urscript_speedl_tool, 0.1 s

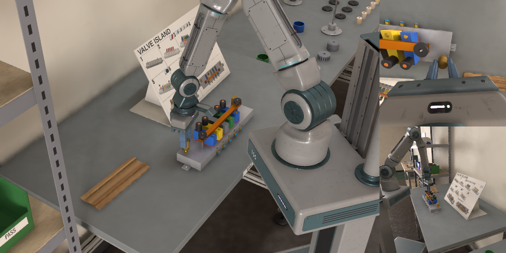R -14 1069 1293, 0 100 0, -39 0 -92, 23. Base. Camera 1148, 0 62 79, 100 0 0

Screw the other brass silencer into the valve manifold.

speedl(in_tool([0.005, -0.013, 0.010, 0.00, 0.00, 0.00]), a=5)
rq_move(255)
set_base([0.000, 0.000, 0.00])
